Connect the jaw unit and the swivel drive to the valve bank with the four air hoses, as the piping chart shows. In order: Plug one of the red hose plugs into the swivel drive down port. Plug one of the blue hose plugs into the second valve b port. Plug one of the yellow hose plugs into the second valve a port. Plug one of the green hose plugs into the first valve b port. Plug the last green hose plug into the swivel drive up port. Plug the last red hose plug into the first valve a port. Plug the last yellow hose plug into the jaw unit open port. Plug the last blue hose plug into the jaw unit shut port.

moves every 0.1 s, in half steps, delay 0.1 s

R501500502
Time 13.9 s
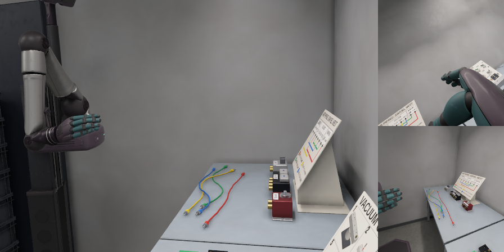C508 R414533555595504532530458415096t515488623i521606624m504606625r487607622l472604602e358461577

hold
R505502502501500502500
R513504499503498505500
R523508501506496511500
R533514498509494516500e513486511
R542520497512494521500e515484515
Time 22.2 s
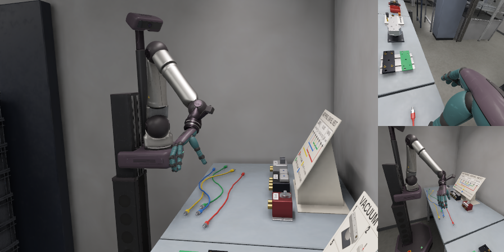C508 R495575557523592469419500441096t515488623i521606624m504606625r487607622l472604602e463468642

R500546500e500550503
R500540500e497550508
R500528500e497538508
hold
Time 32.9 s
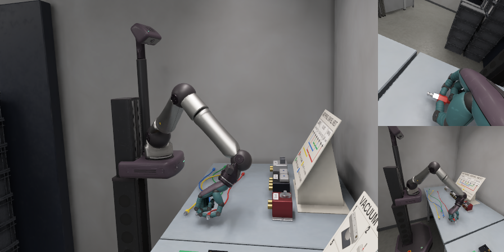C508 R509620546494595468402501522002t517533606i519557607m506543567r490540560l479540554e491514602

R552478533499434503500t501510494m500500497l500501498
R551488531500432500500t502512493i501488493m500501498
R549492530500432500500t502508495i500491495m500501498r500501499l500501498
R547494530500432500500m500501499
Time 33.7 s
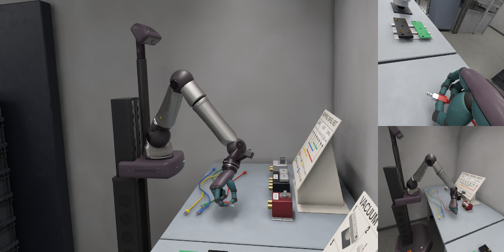C508 R528615556518595473417500444003t518533607i520557607m506545563r490542556l478542550e489500614

R552502528500432500500
R557504529499432498500t501510494i501490495
R561508528499434498500t501512492i501488493
R561514523500444500500t501510494i501490495
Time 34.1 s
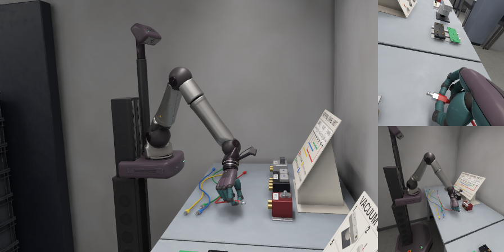C508 R538616561527595482447499415003t518533607i520557607m506545562r489543556l478542550e488498617

R558520516500458500500t501512492i500488493
R547524507500476500500t502514492i500486492
R534524501t502510494i499489495
R518516498t502508495i499491495
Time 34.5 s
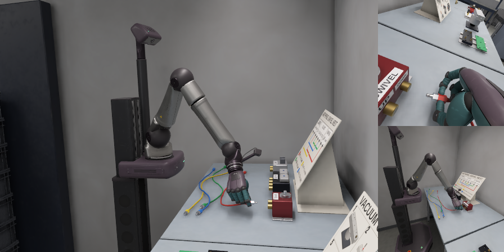C508 R548619565530595491473499404002t517534606i521557607m506545562r489543556l478542550e490500616

R508506499499500498500
R500500500
hold
hold
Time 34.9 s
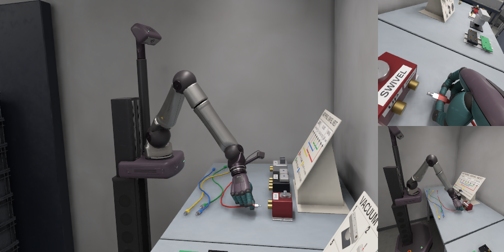C508 R551622564531595491474499403003t518533607i519557607m506545562r489543556l478542550e492502615

hold
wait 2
R496496501
hold
hold
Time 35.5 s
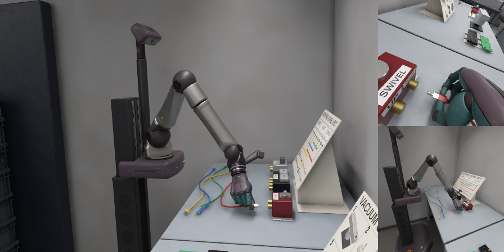C508 R551621564531595491474499404003t518533607i519557607m506545562r489543556l478542550e492502615

hold
R508498499502500499500
R518498496
R523498494502502499500
R526498495
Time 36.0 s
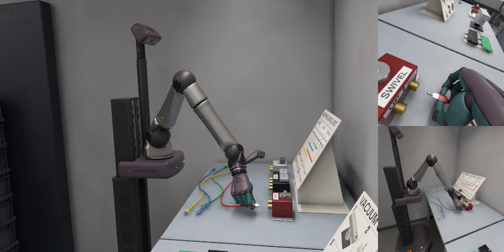C508 R552621564531595492474500404003t518533607i519557607m506545562r489543556l478542550e492502614

R523498494500502500500
R520498495
R516498497
R512498498
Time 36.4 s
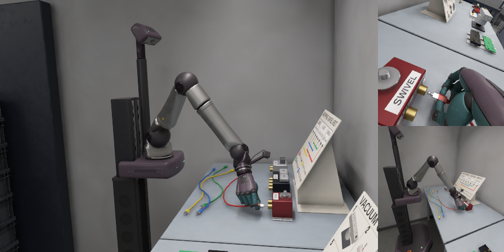C508 R556621563531595492472501404003t518533607i519557607m506545562r489543556l478542550e494504614

R508498499
Rt501510493i502490495
Rt501512492i502488494
Rt501514491i502486492
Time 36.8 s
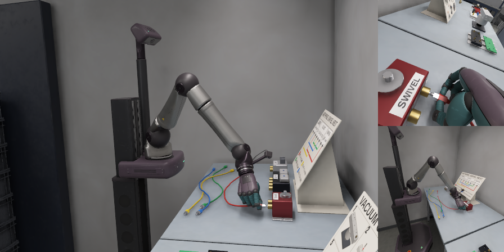C508 R557621562531595492472501404003t518534606i519557607m506545562r489543556l478542550e495504613

Rt502516490i502484491
Rt502517489i502482489
Rt503519487i503480487
R505498502500504500500i504480488
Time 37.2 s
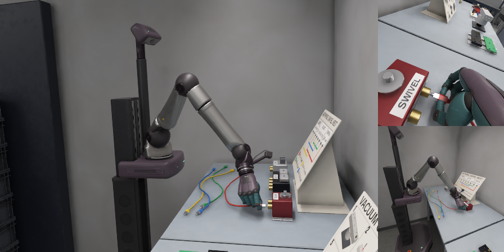C508 R558621562531595491472501404002t517534606i518557607m506545562r489543556l478542550e495504613

R510498505500506500500
R517498505500508500500
R520498503500508500500
R520500503500510500500
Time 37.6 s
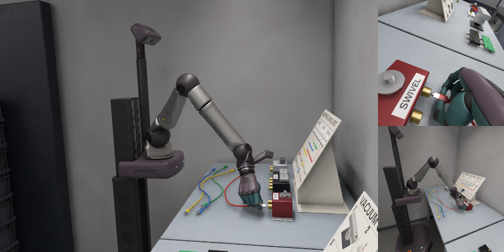C508 R558621562531595490469501405001t518535606i519557608m506545562r489543556l478542550e496505613

R522498503500508500500
R524498502500508500500
R527498503500506500500
R527498503500504500500t504517489i504479486
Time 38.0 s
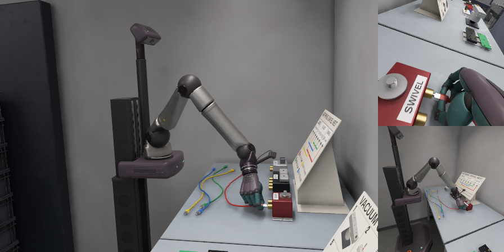C508 R559621562530595489463500407001t516536605i519558608m506545562r489543556l478542550e498507613

R527498503500504500500
R527498505
R524498507500504500500
R524496508
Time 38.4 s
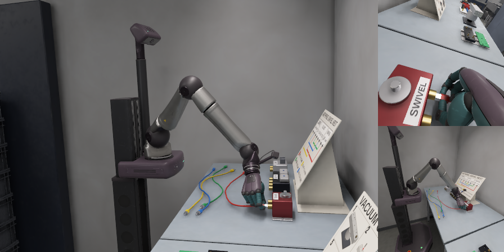C508 R561621562529595487459500409000t514536604i519558608m506545562r489543556l478542550e499508613

R524496508499502498500
R513496506499492498500
R501496504500482500500
R492496503500478500500
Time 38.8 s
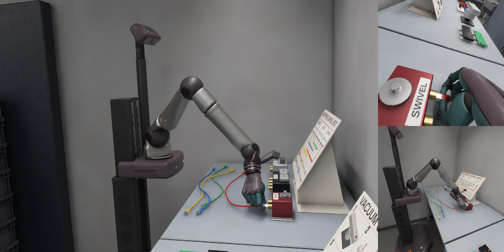C508 R561621562529595487457500410000t513537604i519558608m506545562r489543556l478542550e500508613

R489496504500480500500
R491496503500486500500
R493496505
hold
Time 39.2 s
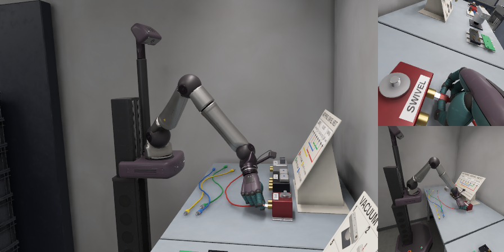C508 R560621562531595490468501405000t516536605i519558608m506545562r489543556l478542550e497506613

hold
R495494504t501509496i502488494
R495490504t499500500i500499500
R494480506t500498500i499502500
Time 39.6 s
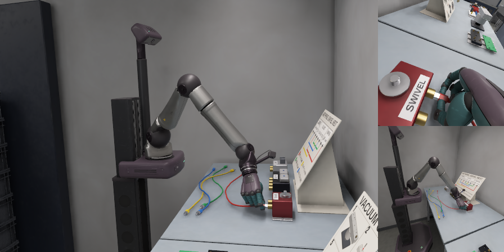C508 R560621562531595491469501405001t517535606i521558609m506545562r489543556l478542550e496506613

R494470506t500496499i499503499
R487452507500504500500t500490500i499509498m500499503r500499502l500499501
R478440510500512500500t500492501i498509498m500499506r501496504l500499503
R461442516500530500500i498506499m500500507r500499505l501498506
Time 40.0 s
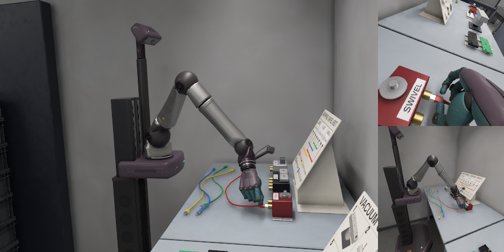C508 R558615563531595490468501405011t516528605i519565608m506545564r490543557l478541551e494503615

R442452522500548500500m500500506r500499503l501499504
R433472528501562502500t501500500m500500505r500500506
R432486530501568502500i500499500m500499504l500500502
R435498531501568502500m500499503r500499505
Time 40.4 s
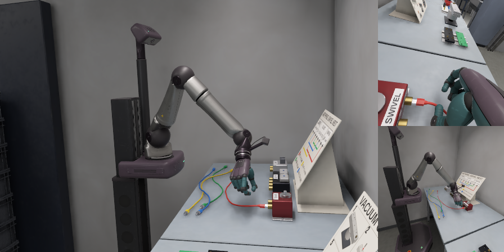C508 R549608566527595482442501419016t517526606i517569607m506544572r490540563l478540556e491497620

R436502529501568502500r500500502
R440504529501568502500m500500501l500500502
R442506529501570502500
R444508528501568502500
